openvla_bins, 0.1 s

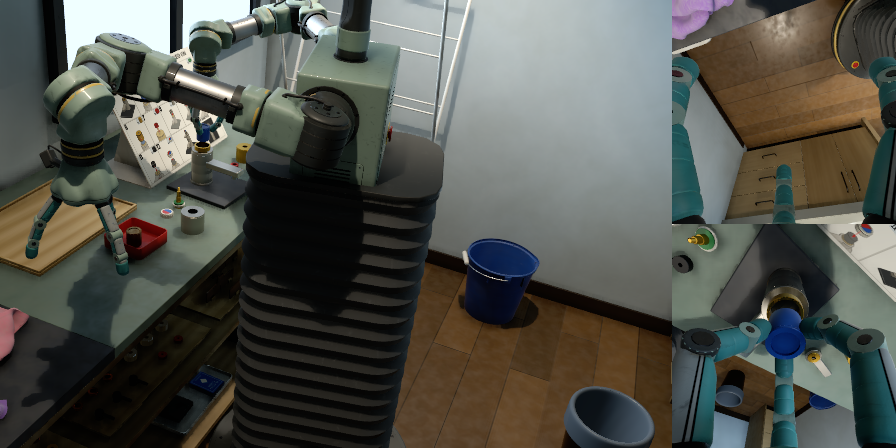R -354 -259 1993, -11 86 50, 28 -46 85, 28, tips 0 -21 146, 20 12 146, -19 11 146. L -384 32 1161, -11 86 50, 15 -48 86, 142, tips 0 82 147, 71 -41 147, -71 -41 147. Base. Camera 1786, 11 -86 -50

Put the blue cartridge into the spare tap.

128 128 128 128 128 128 24 128 128 129 129 128 129 128 129 129 128 128 128 128 128 128 255 128 128 128 128 128 128 128 128 128 128 128 128
